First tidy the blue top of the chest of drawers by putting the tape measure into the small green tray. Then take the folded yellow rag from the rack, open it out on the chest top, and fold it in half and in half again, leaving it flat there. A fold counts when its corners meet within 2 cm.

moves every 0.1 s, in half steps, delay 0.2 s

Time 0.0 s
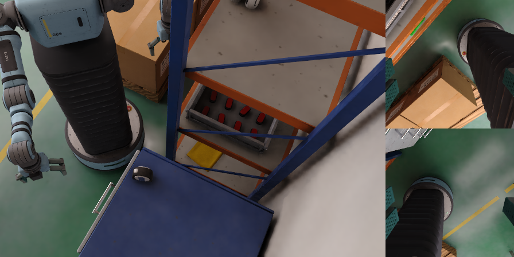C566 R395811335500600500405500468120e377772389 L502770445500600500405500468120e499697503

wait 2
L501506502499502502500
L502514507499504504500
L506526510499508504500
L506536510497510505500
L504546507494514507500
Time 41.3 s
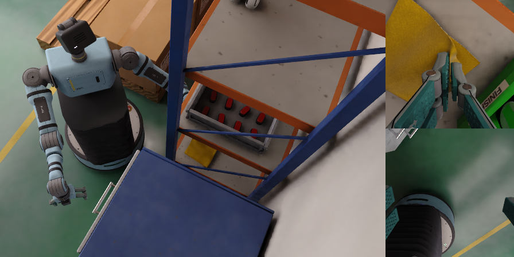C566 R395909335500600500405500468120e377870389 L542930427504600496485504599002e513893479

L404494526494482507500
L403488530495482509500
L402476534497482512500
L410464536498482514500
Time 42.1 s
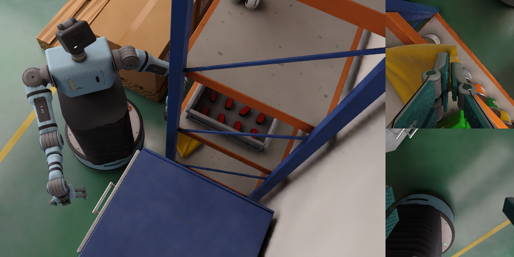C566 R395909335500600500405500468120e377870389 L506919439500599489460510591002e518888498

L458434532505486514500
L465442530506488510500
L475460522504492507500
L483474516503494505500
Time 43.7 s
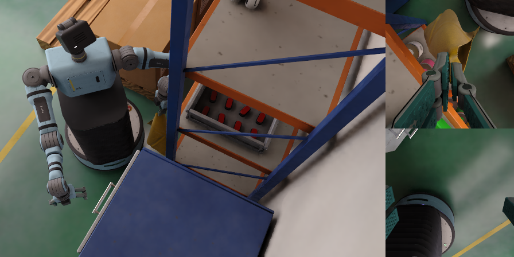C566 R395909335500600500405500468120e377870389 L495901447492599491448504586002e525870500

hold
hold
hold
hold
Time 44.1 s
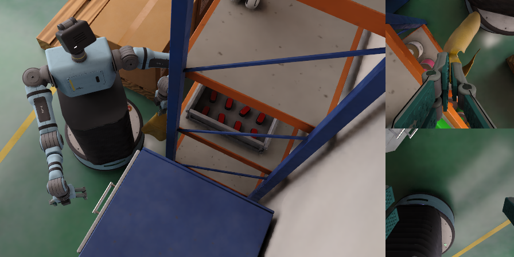C566 R395909335500600500405500468120e377870389 L495901447492599491448504586002e525870500

hold
hold
hold
hold
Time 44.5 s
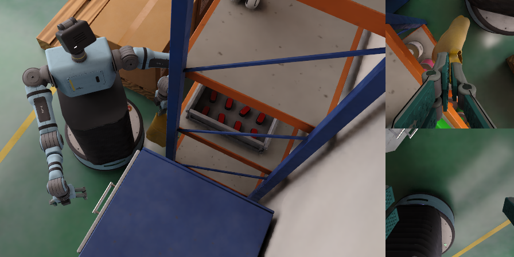C566 R395909335500600500405500468120e377870389 L495901447492599491448504586002e525870500

hold
hold
hold
hold
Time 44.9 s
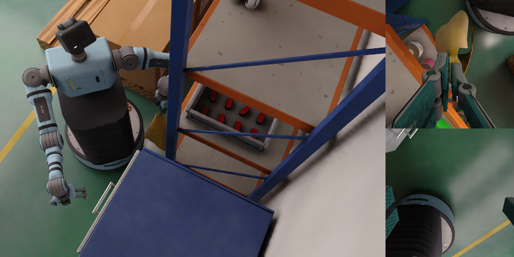C566 R395909335500600500405500468120e377870389 L495901447492599491448504586002e525870500

hold
hold
hold
hold
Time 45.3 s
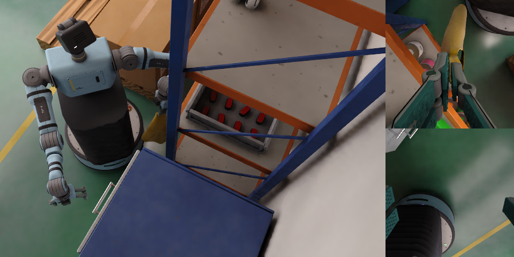C566 R395909335500600500405500468120e377870389 L495901447492599491448504586002e525870500

hold
hold
hold
hold
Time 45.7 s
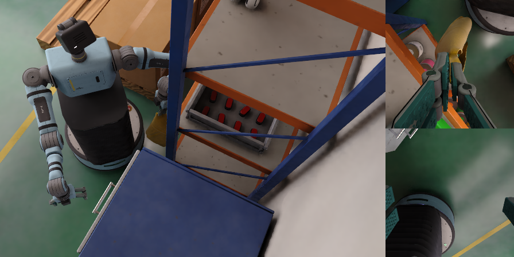C566 R395909335500600500405500468120e377870389 L495901447492599491448504586002e525870500

hold
hold
hold
hold
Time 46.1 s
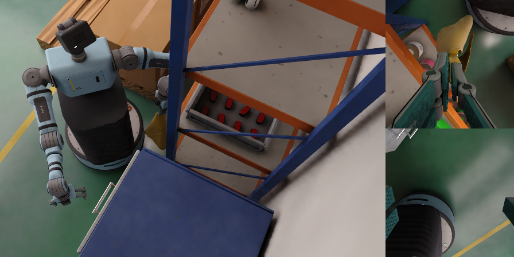C566 R395909335500600500405500468120e377870389 L495901447492599491448504586002e525870500

hold
hold
hold
R500496500 L500496500
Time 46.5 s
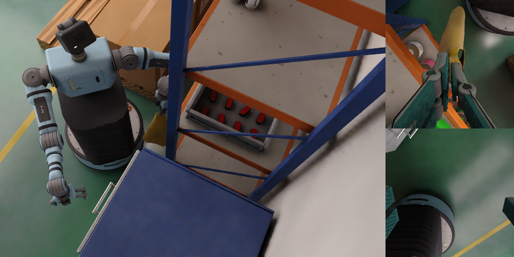C566 R395909335500600500405500468120e377870389 L495901447492599491448504586002e525870500

R500488500e500488500 L500488500e501486502
R500480500e500480500 L500480500e501476502
R500472500e500472500 L500472500e499468502
R499468502e500468500 L498468501e499466502
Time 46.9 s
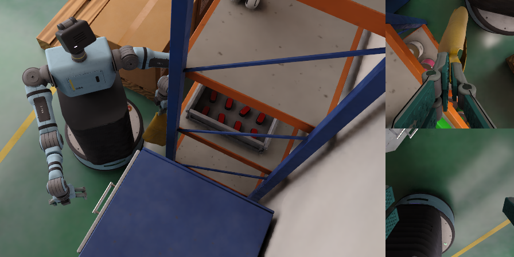C566 R395906335500600500405500468120e377868389 L495899447492599491448504586002e525868501

R500462500e500462500 L498462499e499460502
R500456500e500456500 L500454500e500454500
R500448500e500450500 L500448500e501454496
R500442500e501446498 L500442500e500456492
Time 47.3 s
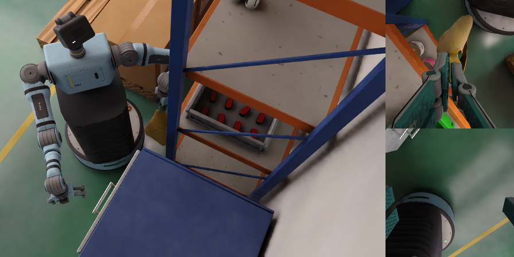C566 R395899335500600500405500468120e377860389 L495891447492599491448504586002e525860501

R500442500e501446498 L500444500e500456492
R500448500e500450500 L500448500e499456496
R500454500e500454500 L498454499e500454500
R500454500e500454500 L498454499e500454500
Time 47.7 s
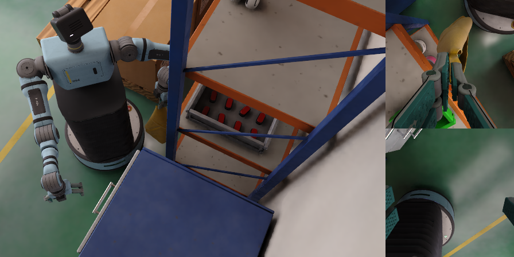C566 R395887335500600500405500468120e377849389 L495880447492599491448504586002e525850499

R498454501e500454500 L500454500e500452500
R498452501e500454500 L500452500e499450502
R500454500e500454500 L500452500e499450502
R500454500e500452500 L500452500e500452500
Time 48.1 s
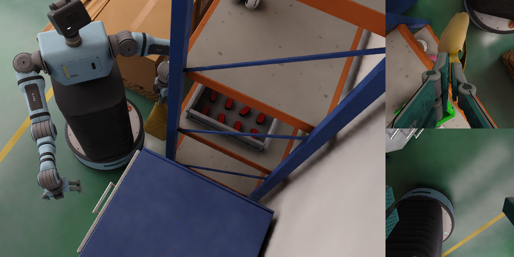C566 R395877335500600500405500468120e377840389 L495870447492599491448504586002e525840500

R500454500e500452500 L500454500e500454500
R500450500e500452500 L500452500e500452500
R500452500e500454500 L498452501e500454500
R500454500e500454500 L499452502e500452500
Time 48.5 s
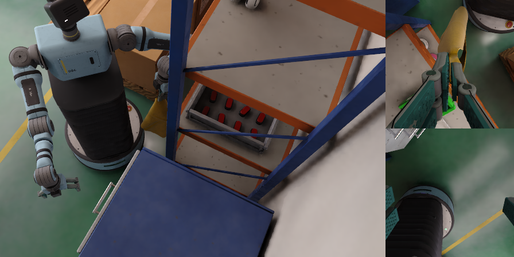C566 R395868335500600500405500468120e377830389 L495860447492599491448504586002e525831500

R500458500e500458500 L500458500e499456502
R500456500e500458500 L500456500e501460498
R500458500e500460500 L500460500e500460500
R500460500e500462500 L500462500e500460500
